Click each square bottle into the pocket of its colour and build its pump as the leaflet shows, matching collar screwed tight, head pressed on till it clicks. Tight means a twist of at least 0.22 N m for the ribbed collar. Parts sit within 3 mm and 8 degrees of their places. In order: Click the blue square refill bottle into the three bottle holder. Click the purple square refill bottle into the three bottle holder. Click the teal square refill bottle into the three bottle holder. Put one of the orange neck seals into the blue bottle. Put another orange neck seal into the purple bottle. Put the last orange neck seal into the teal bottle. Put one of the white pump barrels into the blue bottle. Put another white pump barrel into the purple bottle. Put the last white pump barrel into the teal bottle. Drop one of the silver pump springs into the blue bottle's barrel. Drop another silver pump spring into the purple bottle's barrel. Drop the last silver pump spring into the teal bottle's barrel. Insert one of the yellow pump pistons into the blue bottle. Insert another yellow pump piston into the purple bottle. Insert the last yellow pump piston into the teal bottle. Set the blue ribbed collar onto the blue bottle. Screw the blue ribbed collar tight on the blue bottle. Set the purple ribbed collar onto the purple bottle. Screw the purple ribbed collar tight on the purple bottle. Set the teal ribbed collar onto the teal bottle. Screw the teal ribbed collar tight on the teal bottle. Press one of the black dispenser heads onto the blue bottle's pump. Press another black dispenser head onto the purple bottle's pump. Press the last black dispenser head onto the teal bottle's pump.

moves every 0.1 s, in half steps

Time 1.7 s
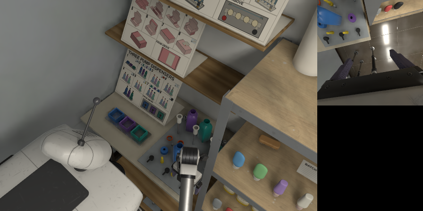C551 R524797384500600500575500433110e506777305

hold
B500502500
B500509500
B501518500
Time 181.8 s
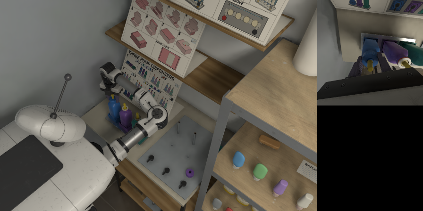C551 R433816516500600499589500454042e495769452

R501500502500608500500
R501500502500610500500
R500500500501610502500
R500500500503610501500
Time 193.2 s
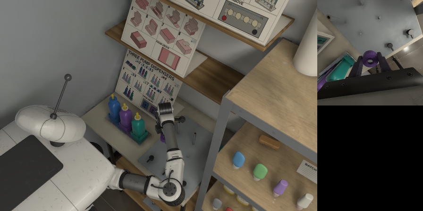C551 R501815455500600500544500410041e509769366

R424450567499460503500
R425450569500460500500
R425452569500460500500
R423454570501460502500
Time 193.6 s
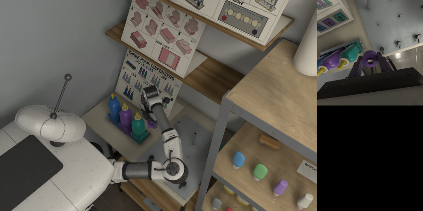C551 R485804469500600499568499427041e512762385

R421458571501458502500
R420462572500458500500
R420466572502460499500
R418472573500460500500
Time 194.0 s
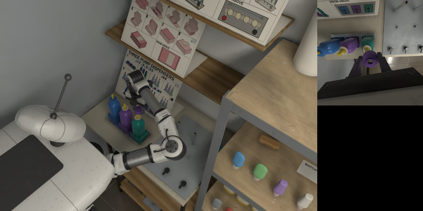C551 R468796484500600499587499451041e511757407

R418482573501458502500
R424502567501462502500
R437522556502468499500
R460534536502480499500
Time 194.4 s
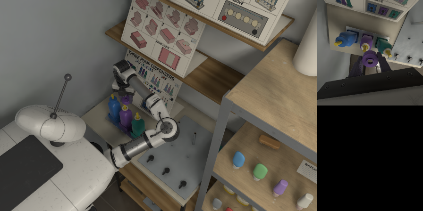C551 R452796498500600499597499477041e505756428

R482536518500490500500
R496524504
hold
hold
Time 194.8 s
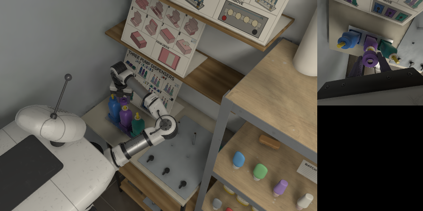C551 R450801500500600499598499481041e505759431

hold
hold
R502504499501500502500
R503508501503500501500
R503512501
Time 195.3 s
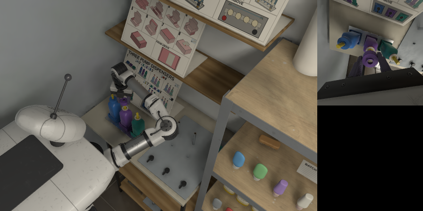C551 R450802500500600500598500481041e505760430

R500518500
R500530500e504508498
R500540500e505514497
R500544500e505516497
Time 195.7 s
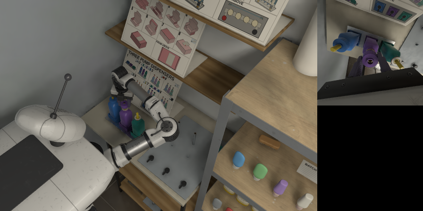C551 R450809500500600500598500481041e506762430

R502542499
R502530499
R500518500
R500508500
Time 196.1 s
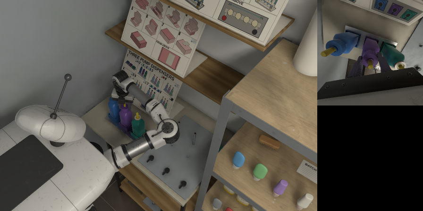C551 R450814500500600500598500481041e507765430

hold
hold
hold
R500502500500544500500
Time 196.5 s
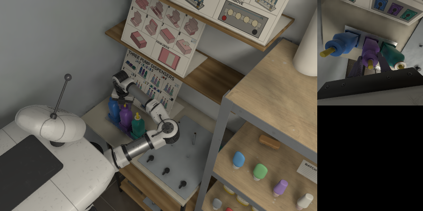C551 R450814500500600500598500478041e507765430

R503502501500588500500
R502502499500606500500
R502502499500606500500
R502502499500608500500
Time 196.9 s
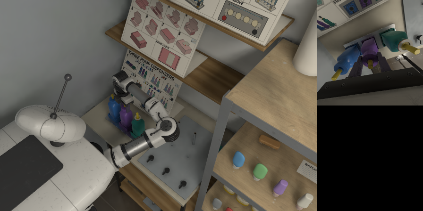C551 R451815500500600500555500417041e506759428

R502502499500608500500
R500502500500608500500
R502502499500608500500e499494498
R502502499502608499500e502504499
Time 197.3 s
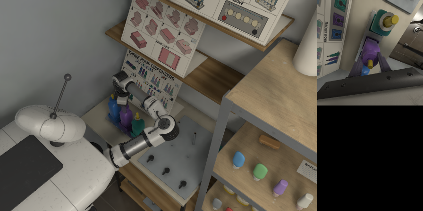C551 R451815500500600500479500402041e505754427

R500502500502606499500
R499502498500606500500e502504499
R500502500500608500500
R500502500500608500500e501504502
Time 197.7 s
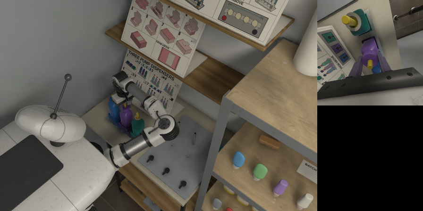C551 R451815499500600500422500437041e505754427

R499500498500608500500e501506502
R499500498502608499500
R500500500500608500500e499502503
R500500500499608498500e500504504
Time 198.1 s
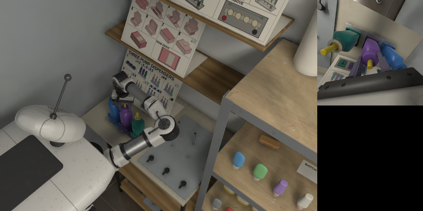C551 R451815499500600500402500521041e505754427

R500500500499608498500e497494504
R500500500499608498500e499500503
R500500500499608498500
R500500500499606498500e496500506
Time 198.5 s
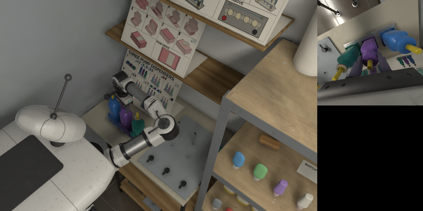C551 R450815499500600499445501584041e505754427

R500500500499608498500e500504504
R498500501499608498500
R501500502499608498500
R501500502500608500500e488468495
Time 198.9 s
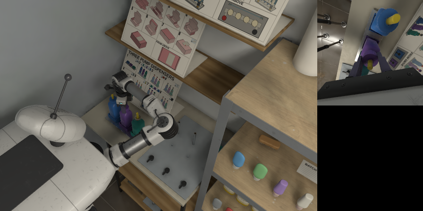C551 R450815500500600499521501598041e504751427

R501500502500600500515e496484496
R500500500500564500513
hold
R500500500500504500500
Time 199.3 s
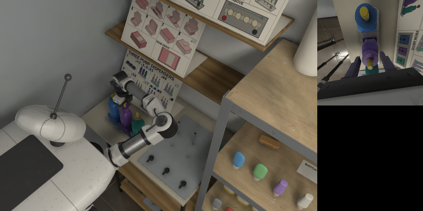C551 R450815500500600499556501583054e503749427

hold
hold
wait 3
R499500498499456498500e507520505
R499498498501412497500
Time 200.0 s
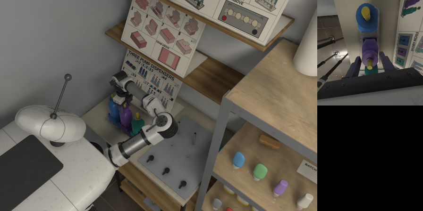C551 R450815500500600499546501589054e503750427

R500500500500394500500
R502500499500394500500
R502500499500394500500
R502500499500394500500
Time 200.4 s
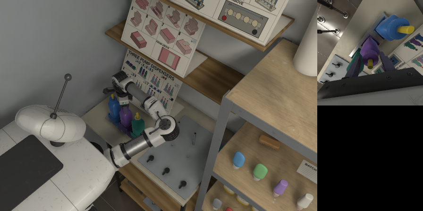C551 R450815500500600500480501598054e505757428

R500500500500394500500
R500500500502394499500e507534505
R500502500500394500500
R500500500500394500500
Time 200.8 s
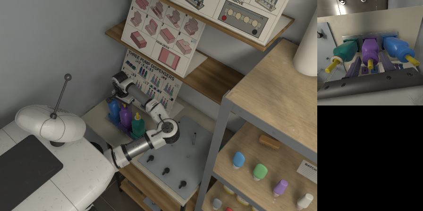C551 R450815499500600500412500548054e507764429

R502500499500396500500
R502500499500394500500
R501500502500394500500
R501500502500394500500
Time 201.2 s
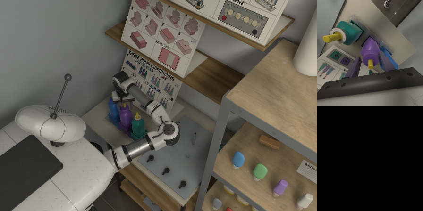C551 R451815500500600500404500473054e508769430

R500500500500394500500e498496501
R500500500500394500500
R500500500500394500500
R500500500500394500500e500512504
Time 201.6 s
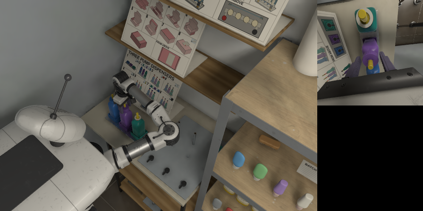C551 R451815500500600500451500413054e508770431

R499500503500394500500e499486498
R500500500500394500500
R500500500500394500500
R498502501500394500500e500500500
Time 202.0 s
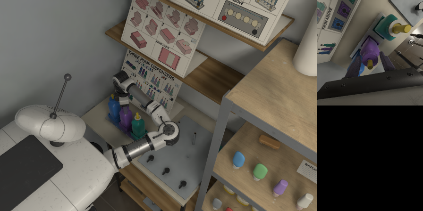C551 R451815500500600499526500403054e507770431

R498500501500394500500e497484499
R500498500500394500500
R500500500500394500500
R500502500500402500493e496490502
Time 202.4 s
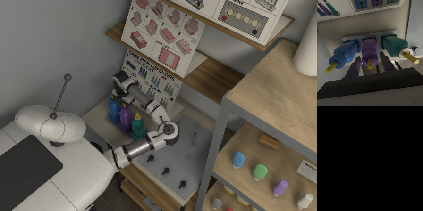C551 R450815500500600499586500449054e507771431

R500500500500438500500e497474495
R500498500500476500500
R500500500500496500504
R500500500500500500493
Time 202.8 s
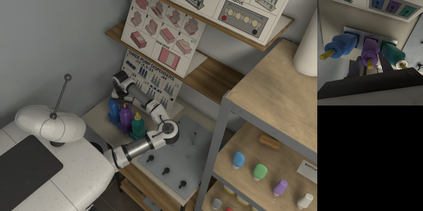C551 R450815500500600499597500475047e507767431

R500500500
hold
R500500500500500500493
hold
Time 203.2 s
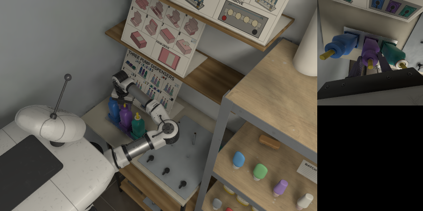C551 R450815500500600499597500475042e507767431

hold
R500500500500508500500
R500502500500544500500
R502502499500584500500
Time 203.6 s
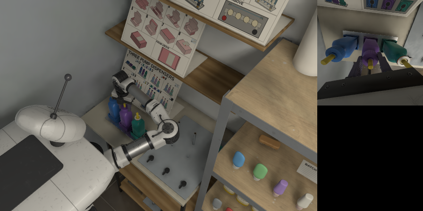C551 R450815500500600499589500455042e507766430

R502502499500604500500
R500502500500606500500
R500502500500606500500
R500502500500608500500
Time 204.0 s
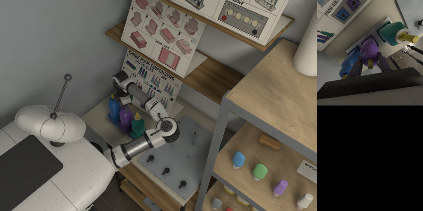C551 R450815500500600499532499405042e506761429

R502502499500608500500
R502502499500608500500
R500502500500606500500
R500502500500606500500e499496498
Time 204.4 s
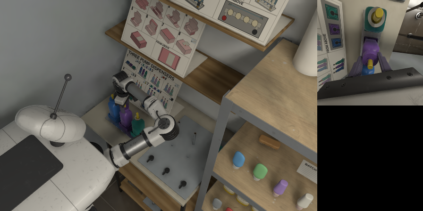C551 R450815500500600500456500410042e505754427

R500502500500608500500
R500502500500608500500e502504499
R500502500500608500500e503506501
R500502500500608500500
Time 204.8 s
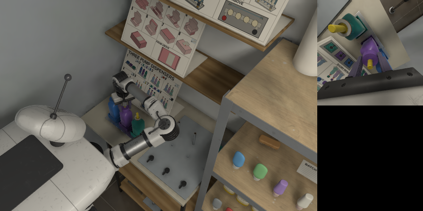C551 R450815500500600500405500468042e505755427

R500502500500608500500e501504502
R500502500500606500500e501506502
R500502500500606500500e498496501
R500502500499608498500e501502502
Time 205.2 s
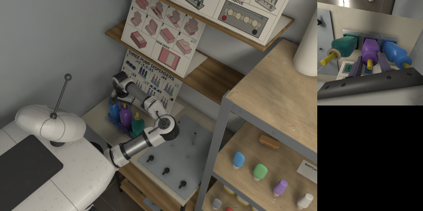C551 R450815499500600500410500544042e505754427

R500502500499608498500
R500502500500608500500e499502503
R500502500500608500500e500506504
R500502500500608500500
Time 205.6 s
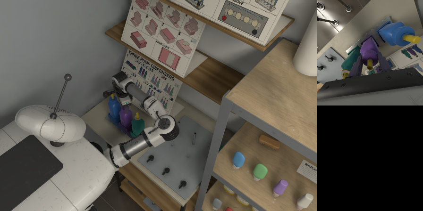C551 R450815500500600500468500595042e505754427

R500502500500608500500e498504505
R500502500500608500500e500506504
R501502502498606501500
R499502503498600501514
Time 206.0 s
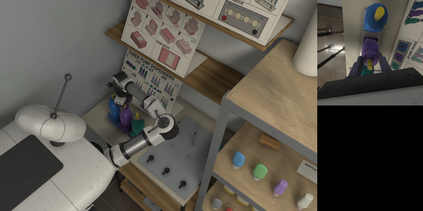C551 R450815500500600499535500594042e504753428

R498502501500564500512
R500502500500524500500
R500502500500504500500
hold
